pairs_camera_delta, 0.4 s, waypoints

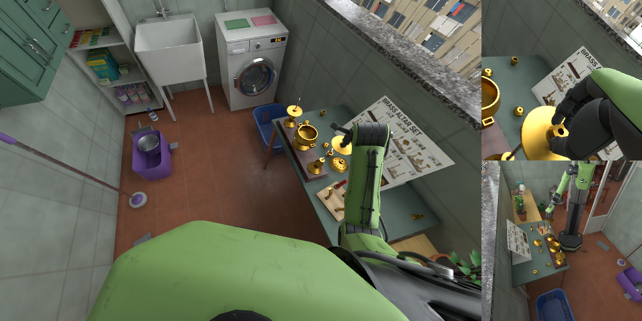R 411 -70 634, 6 40 91, 68 -68 25, 13, tips 14 34 124, 24 62 125, 7 63 124, -10 43 56. Base. Camera 886, 0 -48 -88

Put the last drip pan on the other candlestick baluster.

position x=-2 y=+1 z=+50 rotation rx=+0.6 ry=-1.9 rz=-4.4 grip=-13 thumb thumb_x=+3 thumb_y=+21 thumb_z=-8 index index_x=-2 index_y=-10 index_z=-4 middle middle_x=-1 middle_y=-9 middle_z=-3 ring ring_x=+0 ring_y=+0 ring_z=+0 | base forward=+0 left=+0 turn_left=+0.0
